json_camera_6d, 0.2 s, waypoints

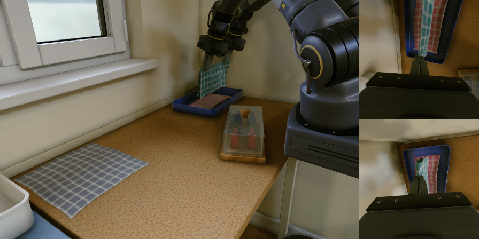R 212 -275 1221, -25 81 54, 78 50 -38, 2. L 106 -215 1077, -25 80 54, 78 50 -38, 2. Base. Camera 397, -4 -93 -37
{"right": {"position": [0.212, -0.275, 1.221], "rotation": [0.576, -0.325, 0.750, 0.780, 0.495, -0.383], "gripper": 0.002}, "left": {"position": [0.106, -0.215, 1.077], "rotation": [0.578, -0.327, 0.748, 0.778, 0.496, -0.384], "gripper": 0.002}, "base": [0.000, 0.000, 0.000]}

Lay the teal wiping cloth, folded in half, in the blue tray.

{"right": {"position": [0.183, -0.277, 1.237], "rotation": [0.575, -0.328, 0.750, 0.766, 0.538, -0.352], "gripper": 0.002}, "left": {"position": [0.076, -0.216, 1.092], "rotation": [0.578, -0.329, 0.746, 0.764, 0.540, -0.354], "gripper": 0.000}, "base": [0.000, 0.000, 0.000]}
